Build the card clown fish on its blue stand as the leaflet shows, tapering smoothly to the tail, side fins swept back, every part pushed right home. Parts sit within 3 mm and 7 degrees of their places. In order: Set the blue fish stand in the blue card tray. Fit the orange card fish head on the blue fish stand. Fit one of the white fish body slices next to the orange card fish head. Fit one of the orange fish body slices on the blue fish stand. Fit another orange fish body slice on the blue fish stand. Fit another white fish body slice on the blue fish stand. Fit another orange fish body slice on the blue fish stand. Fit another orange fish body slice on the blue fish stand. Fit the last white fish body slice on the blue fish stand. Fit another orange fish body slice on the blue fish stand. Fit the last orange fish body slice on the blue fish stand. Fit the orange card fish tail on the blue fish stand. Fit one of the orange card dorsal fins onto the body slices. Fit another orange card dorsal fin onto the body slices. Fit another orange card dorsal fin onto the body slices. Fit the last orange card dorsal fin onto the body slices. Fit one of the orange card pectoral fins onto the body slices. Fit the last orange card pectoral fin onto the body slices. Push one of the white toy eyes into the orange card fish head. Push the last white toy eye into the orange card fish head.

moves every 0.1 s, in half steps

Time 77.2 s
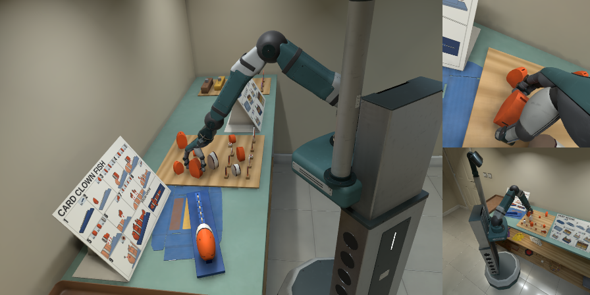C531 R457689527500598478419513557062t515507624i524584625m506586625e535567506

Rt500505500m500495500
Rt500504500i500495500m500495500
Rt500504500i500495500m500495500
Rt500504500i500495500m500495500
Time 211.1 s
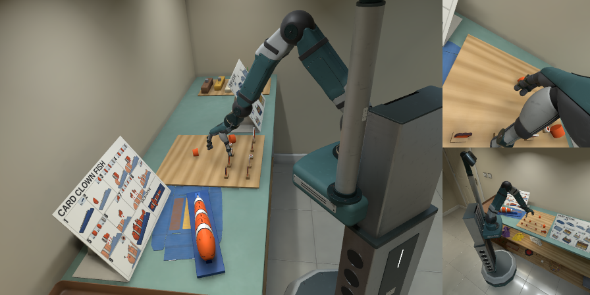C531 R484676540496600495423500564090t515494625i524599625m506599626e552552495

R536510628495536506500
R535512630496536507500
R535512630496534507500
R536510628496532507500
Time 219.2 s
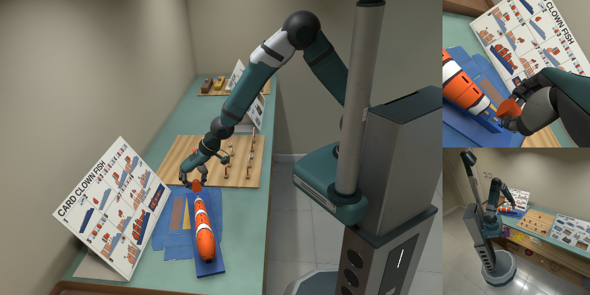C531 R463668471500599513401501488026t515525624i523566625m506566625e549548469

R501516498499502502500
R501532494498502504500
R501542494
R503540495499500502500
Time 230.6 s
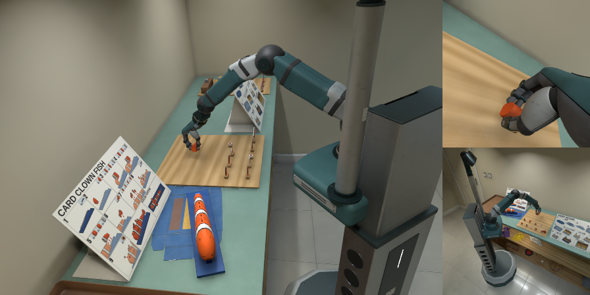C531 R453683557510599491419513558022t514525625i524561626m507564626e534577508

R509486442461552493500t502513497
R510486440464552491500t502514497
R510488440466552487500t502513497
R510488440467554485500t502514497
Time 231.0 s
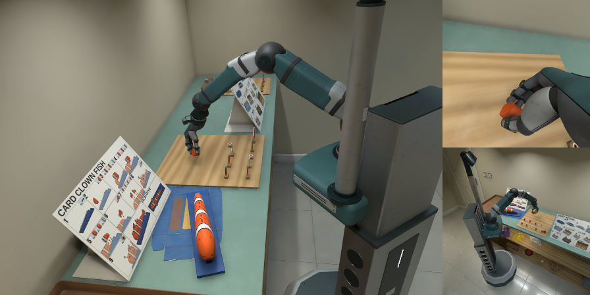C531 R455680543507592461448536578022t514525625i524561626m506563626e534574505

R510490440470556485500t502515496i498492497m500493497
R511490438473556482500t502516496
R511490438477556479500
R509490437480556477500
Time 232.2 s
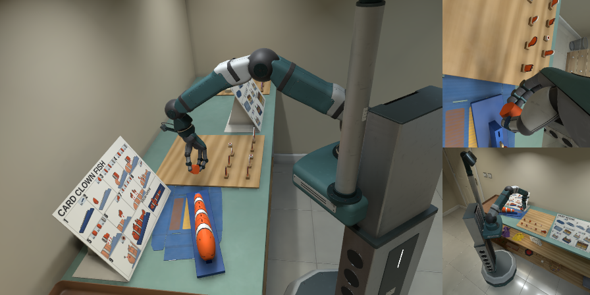C531 R460672499487585449574542551022t515525625i524561625m507563625e526574487

R509484424519548463500
R509484426523544463500
R508486432526538466500t503516496
R505490442526532471500
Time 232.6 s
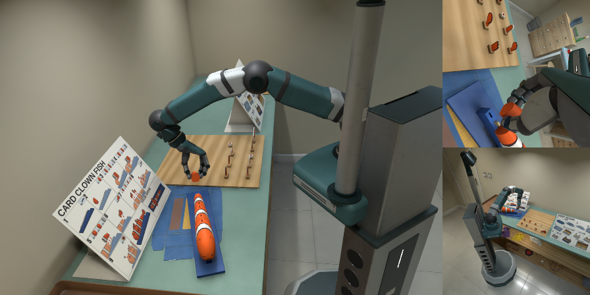C531 R462668484497595469595513529022t515525625i524561625m507563625e521580478

R502492456522524478500
R501494471517516484500
R500498487509508491500t502514497m499494498
R501500498t502512497i499493498m499495498
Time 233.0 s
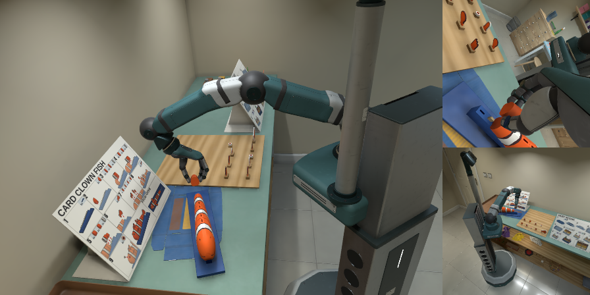C531 R463668478504598479598500519022t516525625i524562626m506563625e517586473

hold
hold
Rt501512498m500496499
hold
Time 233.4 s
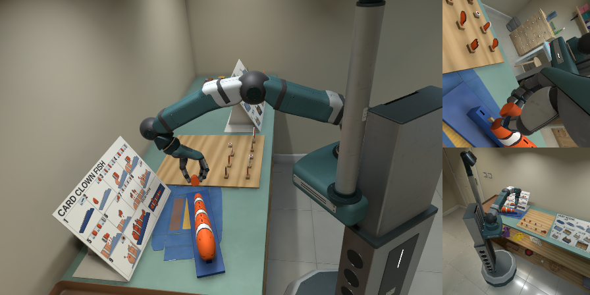C531 R463668478504598479598500520023t516525625i524562626m506563626e517586473

R499500502
hold
hold
R503518499502502501500
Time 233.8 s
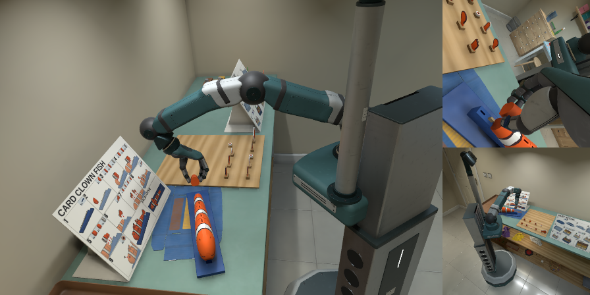C531 R463668479504598479598500519023t515525625i524562626m506563626e517586473

R504538496505506503500
R504546493
R502542492
R502526496500500500500
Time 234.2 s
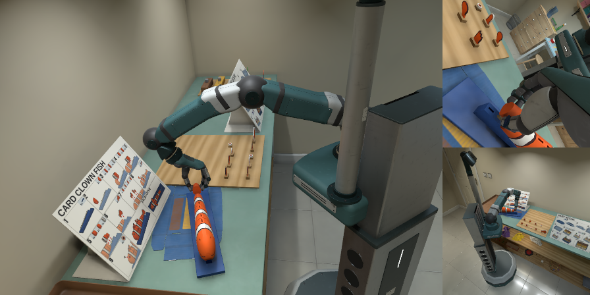C531 R463677477503598481598500517023t515525625i524562626m506563626e516589472

hold
R500500500
R500500500
hold
R500502496502500501500
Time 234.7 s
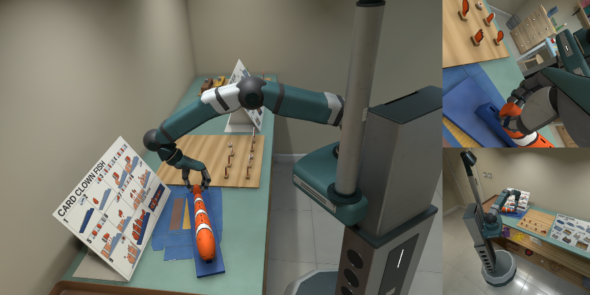C531 R463678477503598481598501517023t515525625i524562626m506563626e516590472

R502504492
R503506490
R501508494501500503500
R502510496
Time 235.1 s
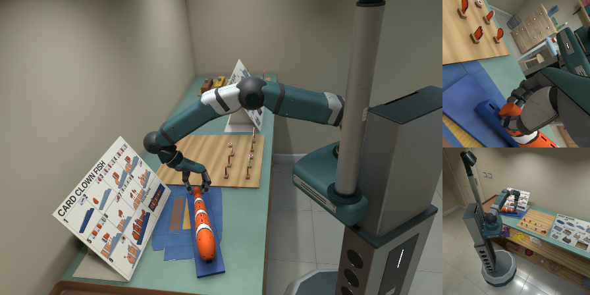C531 R463679476502598482598501517023t515525625i524562626m506563626e516589471

R501510498500500500500
R500512500
R500512500
R500512500
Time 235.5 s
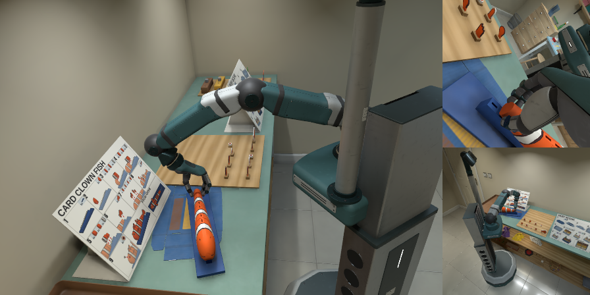C531 R463682475502598482598501517023t515525625i524562626m506563626e515590471

R500512500
R500510500
hold
hold
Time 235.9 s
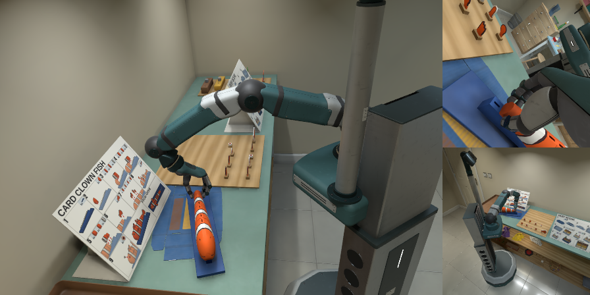C531 R463683475502598482598501517023t515525625i524562626m506563626e515591471

R500500500t501513497m500494498 B500500500
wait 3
R500500500
hold
hold
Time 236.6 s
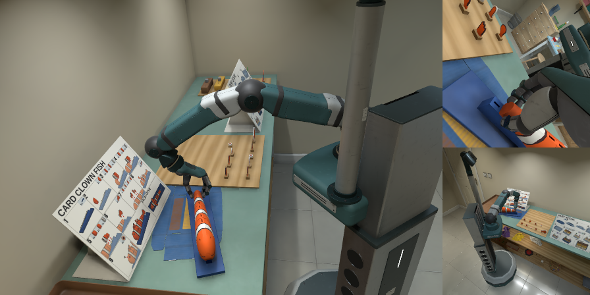C531 R463683475502598482598501517022t515525625i524562626m506563626e515591471

hold
Rt500510498i499494498m500496498
R500502500t500503499i500498499m500499499
Rt500499500i500501500m500501500
R500502500t500497500i500503500m500503500
Rt500495500i500505500m500505500
Rt500489500i500514500m500514500
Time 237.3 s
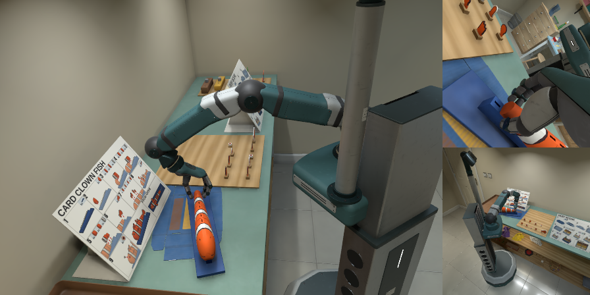C531 R463684475502598482598501517032t515520625i524566626m507568626e515592471

R500500500t500494500i500512500m500511500
Rt500498500m500506500
Ri500502500
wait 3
R502496501
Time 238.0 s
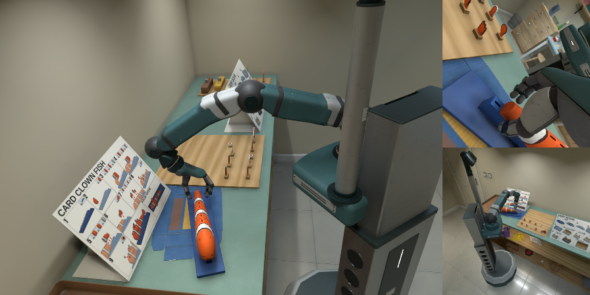C531 R463683475502598482598501517045t515516625i524577626m507577626e515592471

R500474500
R500452500499498502500
R504446496492488507500
R511452492482474513500
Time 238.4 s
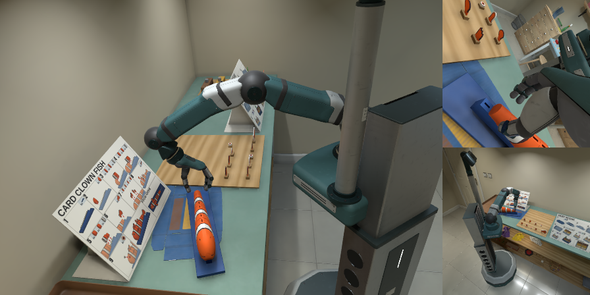C531 R464674475499598478597506523045t515516625i524577626m507577626e517585471

R517470488476462521500
R521488486473454527500
R522496484473448527500
R520498483476446526500
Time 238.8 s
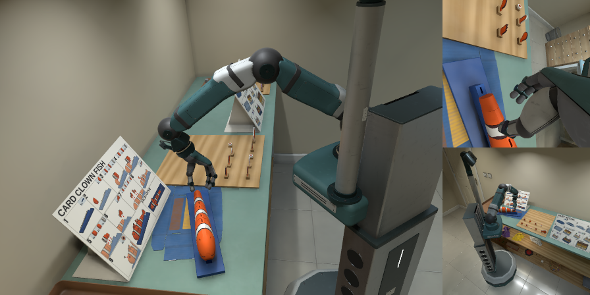C531 R468671471493590458580531552045t515516625i524577626m507577626e526570470

R517500484477446527500
R517500484480444526500
R517500484483444525500
R515500483486444527500
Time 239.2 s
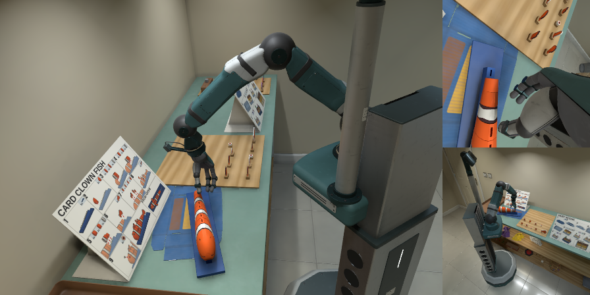C531 R471671467497582443544552573045t515516625i524577626m507577626e534560470

R515500483489442526500
R515500483492440525500
R514500482494442524500
R514498480496442525500
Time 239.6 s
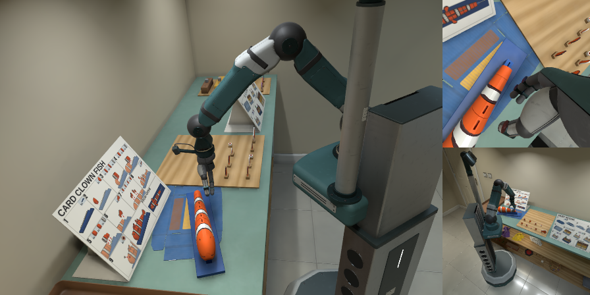C531 R475671462508579440499561580045t515516625i524577626m507577626e540554469

R514498480499440524500
R514498480501440525500
R514500480503442524500
R515500479506442523500
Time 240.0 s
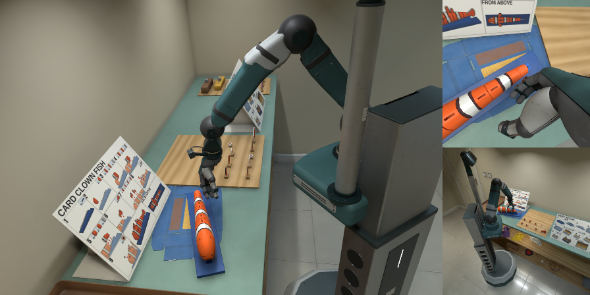C531 R478671458519583448454555570045t515516625i524577626m507577626e546550467

R516498477508442524500
R516498477510440525500
R516498477512442524500
R517498475515442523500
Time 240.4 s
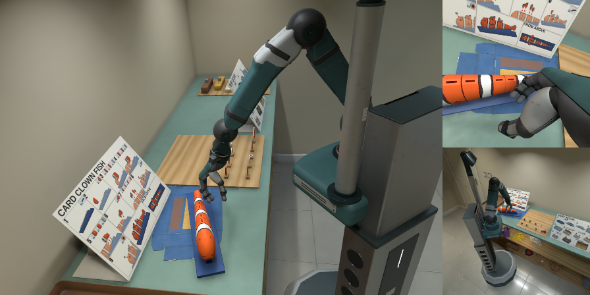C531 R482671454523591465419538545045t515516625i524577626m507577626e552546465

R517498475517442524500
R519498476517444524500
R519498476519446525500
R519498476521446524500
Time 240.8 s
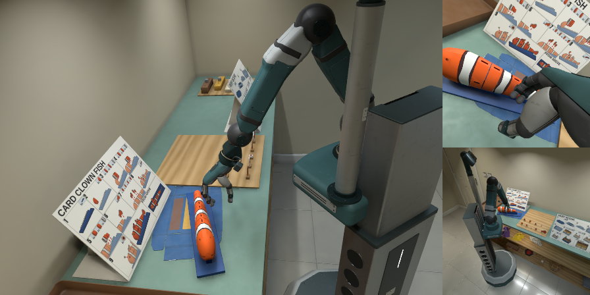C531 R485671450515598487402517510045t515516625i524577626m507577626e556544463

R519498476523446525500
R519500476525448526500
R519500476525448526500
R521502477525452526500
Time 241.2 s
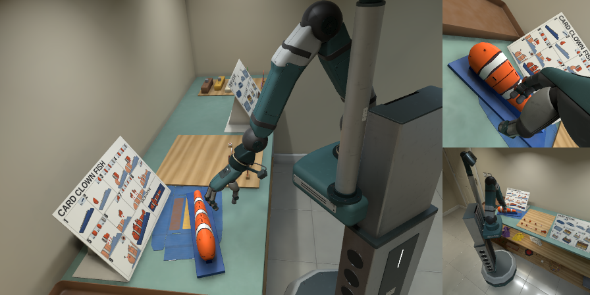C531 R488671446497600509404499472045t515516625i524577626m507577626e560542461

R519502480522460522500
R514500485518468518500
R507500490511482510500
R503500495
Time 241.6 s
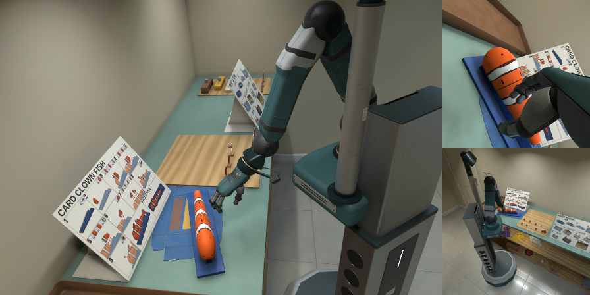C531 R490671444483597518412493453045t515516625i524577626m507577626e561542459

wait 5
R501500498
hold
hold
hold
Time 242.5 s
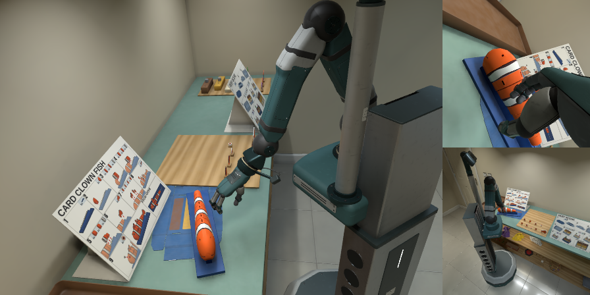C531 R491671444483597518412493453045t515516625i524577626m507577626e561542459

B499500497
B496500488
B491500475
B487500463
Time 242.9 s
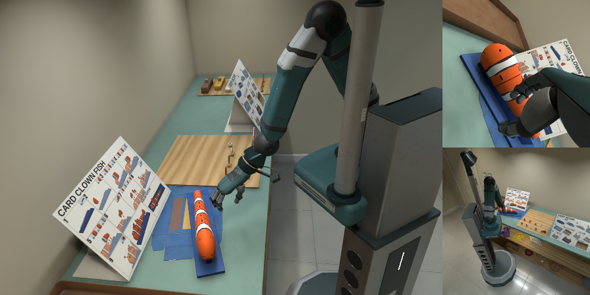C531 R491671448484597519409494458045t515516625i524577626m507577626e562542459

R502498501 B483501452
B480501442
B477501436
R500500500 B475501431
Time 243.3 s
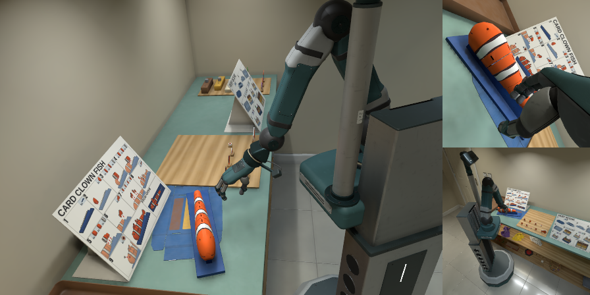C531 R496671460488597521403493475045t515516625i524577626m507577626e567542458

B474502426
B474502425
B475502428
B476502432
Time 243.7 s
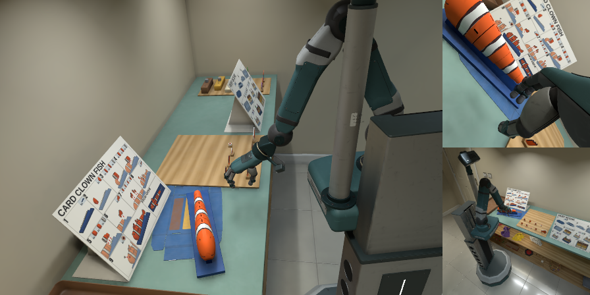C531 R504671473493597523400493498045t515516625i524577626m507577626e573542456

B479501437
B481501445
B485501455
B489501466
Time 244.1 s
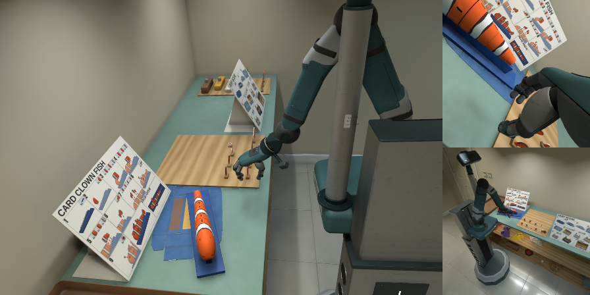C531 R511671480497597524401493513045t515516625i524577626m507577626e577542453

R500500500 B493501479
B498500491
R498500499 B505500498
B514500499
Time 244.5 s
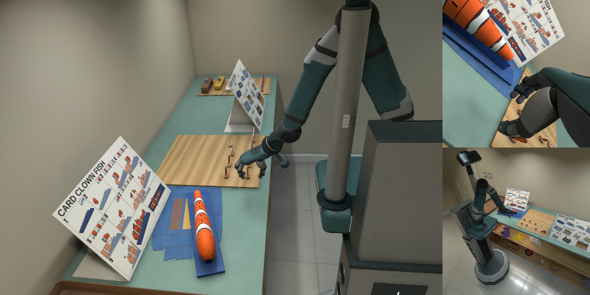C531 R512671483497597524401493515045t515516625i524577626m507577626e578542453

B524500498
B533500496
B541500495
B548500495
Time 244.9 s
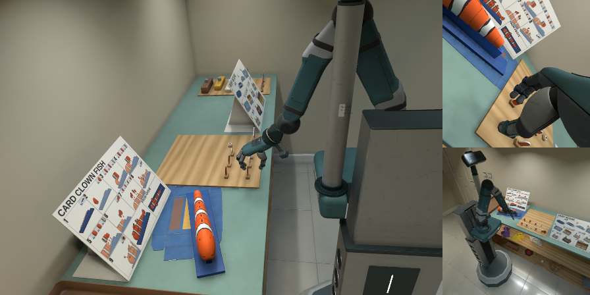C531 R515671498497597524401493515045t515516625i524577626m507577626e580542466

B555500496
B560500496
B565500497
B567500497
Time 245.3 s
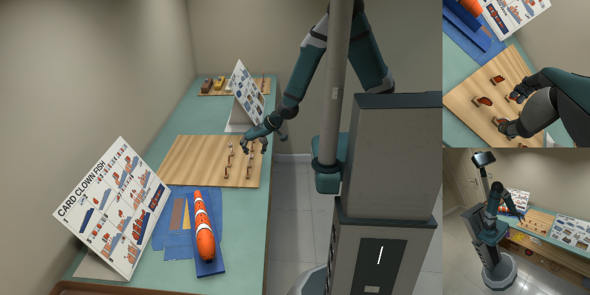C531 R519671525497597524401493516045t515516625i524577626m507577626e584542492

B569499497
B570499497
B568500499
B565500499
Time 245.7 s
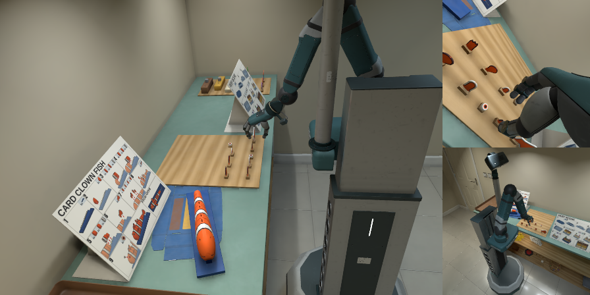C531 R524671555498597524402493516045t515516625i524577626m507577626e589542521

B562499498
B558499498
B552500500
B545500500
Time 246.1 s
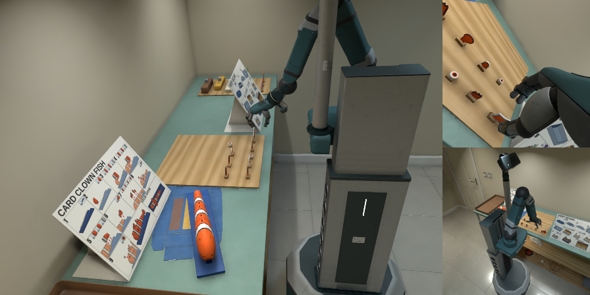C531 R528671580498597524402493517045t515516625i524577626m507577626e593542546

B537500499
B528500499
B519500500
B510500500
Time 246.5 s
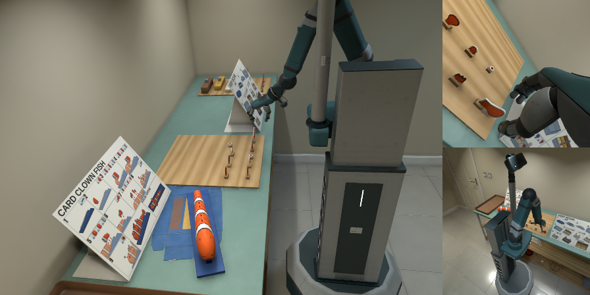C531 R530671591498597524402493517045t515516625i524577626m507577626e595542559

hold
hold
hold
hold
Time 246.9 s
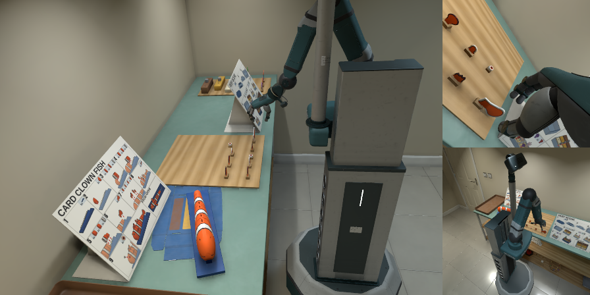C531 R530671591498597524402493517045t515516625i524577626m507577626e595542560

R496502503 B500500500
R482516509t500492500i500509500m500509500
R469530518
R465540520
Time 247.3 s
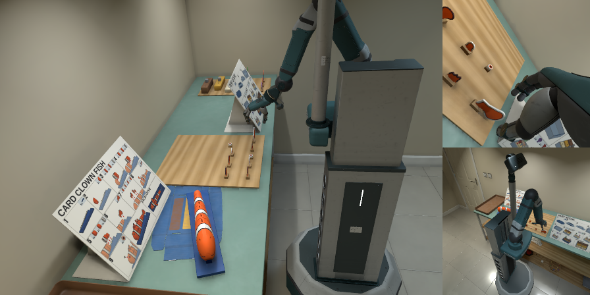C531 R526675594498597524402494517059t515510625i524585626m507584626e591545563

R473538518
R487524509
hold
hold
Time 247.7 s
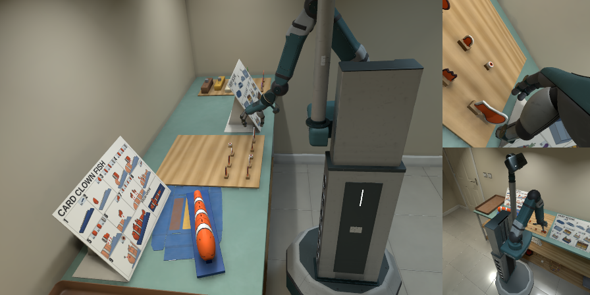C531 R523680596498597524402494518062t515509625i524586626m507585626e584549566

hold
R502510487502496501500t500504500i500495500m500494500
R503524477502494501500t500510500i500489500m500488500
R503542481502496501500t500510500i500489500m500488500
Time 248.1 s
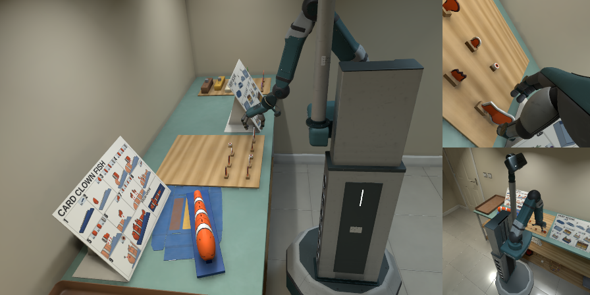C531 R523683593497597525401493515048t515515625i524578626m507577626e582550566

R501550494t500510500i500487500m500487500
R500546500t500510500i500494500m500494500
R500534500t500509500i500493500m500494500
R501518498t500505499
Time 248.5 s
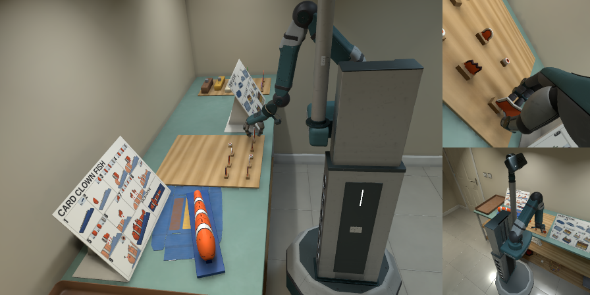C531 R523692592497597525401493514027t515526625i524568626m507567626e575557569

Rt500503499i499496499m500497499
Ri500498500
hold
Rt500504500i500495500m500496500
Ri500494499
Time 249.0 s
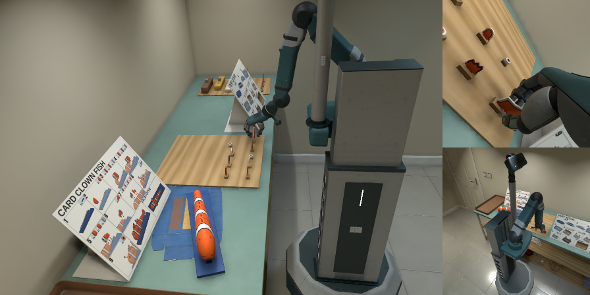C531 R523692592497597525401493514018t515529624i524563626m507563625e574557569

Rt500504500i500494499m500496500
Rt500504500i500495500m500496500
Rm500496500
Rt500504500i500496500m500496500
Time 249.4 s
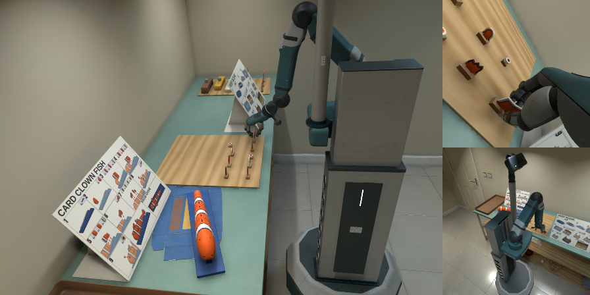C531 R523692592497597525401493514009t516534624i524557625m507558625e574557569

Rt499504500i500495500m500495500
Rt499504500i500496500m500495500
Rt500504500i499500500m500495500
Rt500504500m500501500
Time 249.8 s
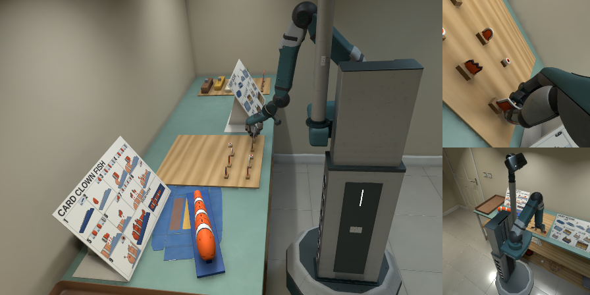C531 R523692592496597525401493514001t515538624i524555626m507554626e574557569

Rt500504500
Rt500502499i500497499m499497499
Rt501506497i499493498m499493497
R500494500t501510496i499491497m499491496
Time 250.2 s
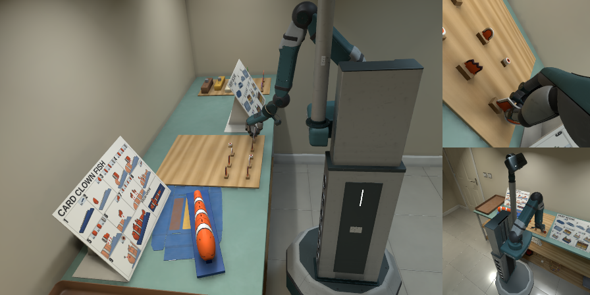C531 R523692592497597525401493514000t515540624i524554625m506554625e574557569

R500486500t501511496
R498470499
R492456494500496500500t501512496i498494498m500494498
R465446471502488501500
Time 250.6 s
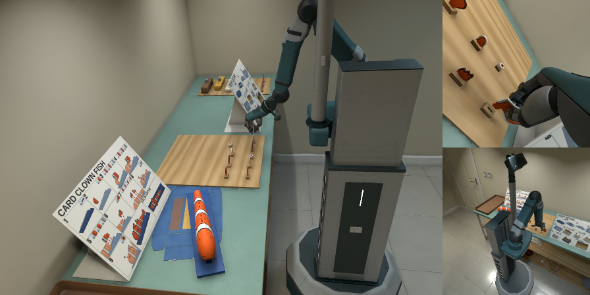C531 R522685591496597526401493512000t515540624i524553625m507553625e578553567

R433444446502480501500
R414454427503474499500
R407466419503472499500
R402474414502474501500
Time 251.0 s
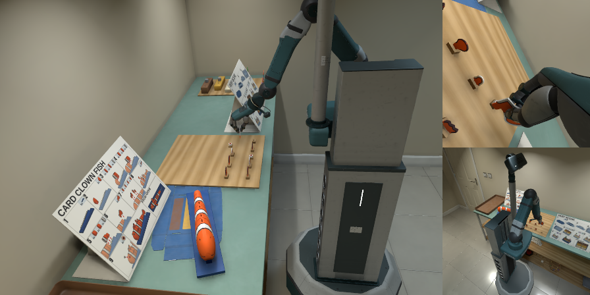C531 R503676577491596527400493493000t515540624i524553625m507553626e580550558

R403478413501476503500
R417482424502480501500
R436484441502484501500
R464490464
